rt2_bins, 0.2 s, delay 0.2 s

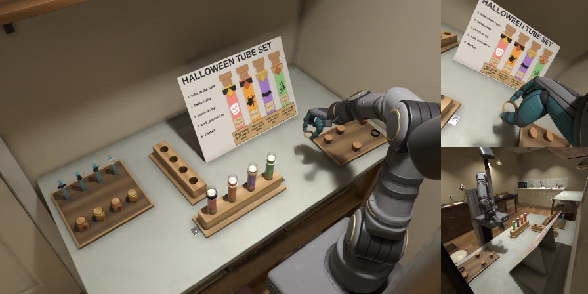R 426 -183 154, 6 25 -97, 97 -24 0, 15, tips 13 20 104, 14 56 105, 6 38 53. Base. Camera -69 493 960, 55 -39 -74, -57 -82 0

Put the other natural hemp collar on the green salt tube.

0 126 161 134 129 127 154 254 128 128 128 128 128 128 128 128 128 128 128 128
